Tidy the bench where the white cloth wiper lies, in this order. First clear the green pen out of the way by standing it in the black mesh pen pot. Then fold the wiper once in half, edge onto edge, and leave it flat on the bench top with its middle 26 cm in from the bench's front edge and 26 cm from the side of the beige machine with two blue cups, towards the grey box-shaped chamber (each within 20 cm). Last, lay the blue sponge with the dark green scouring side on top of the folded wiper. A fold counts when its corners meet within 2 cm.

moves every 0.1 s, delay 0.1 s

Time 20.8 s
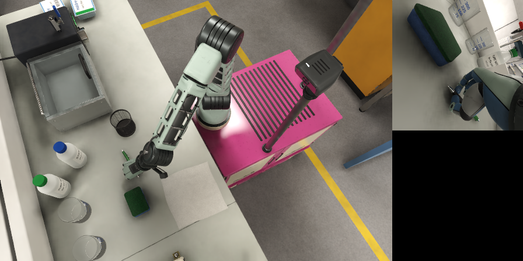C568 R439758311484595527414500450001t514527591i516545592m506536557r492534551l482534546e519658387

Rt500497500i500503500
Rt500496500i500504499
Rt499493500i499510500m500500501r500500501l500500501
Rt499491501i498513500m500500503r500500502l500499502
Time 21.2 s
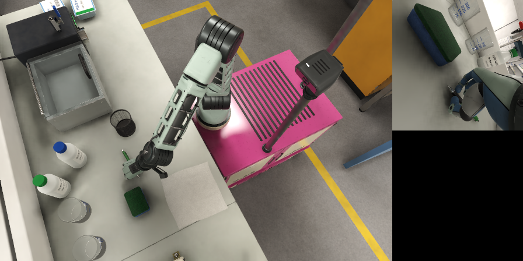C568 R439758311484595527414500450005t514524591i516549592m506536557r492534551l482534546e519658387

Rt499494501m500500504
Rt500498500m500500504l500499502
Rr499500502
R501498500l500500502
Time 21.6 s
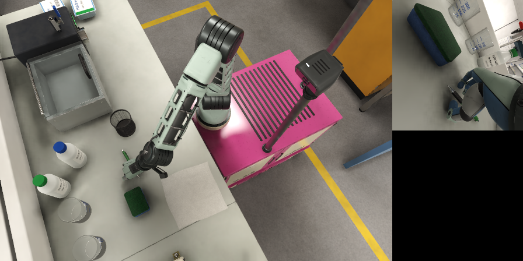C568 R439758311484595527414500450018t514518591i514561592m506536562r492534553l482533549e519658387

R500495501t500500499
R498492504499499499500r500500501
R495491510496499498500
R490490518493499496500
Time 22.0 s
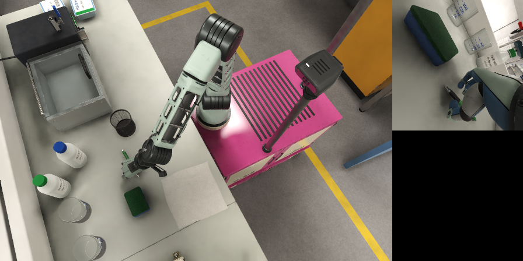C568 R438756312485596525414500449017t514518590i514561592m506536562r491534555l482533550e519658388

R484491526490498493500
R481493530488498492500
R481495530488498492500
R484496526490498493500
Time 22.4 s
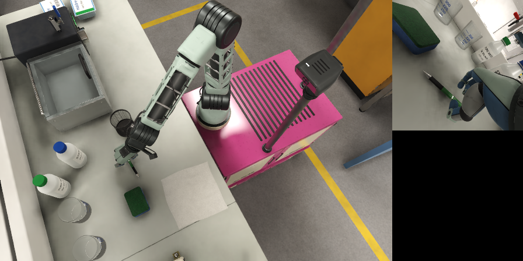C568 R431753325496600508416500446017t514518590i514561592m506536562r492534555l482533550e518657403

R490498518493499496500
R495499510496499498500
hold
hold
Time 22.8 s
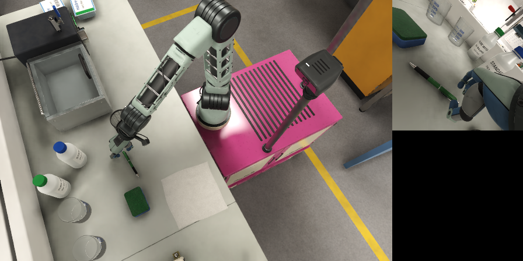C568 R428753330500600500417500445017t514518590i514561592m506536562r492534555l482533550e518657406

hold
hold
R501501500
R501503499
R501504499
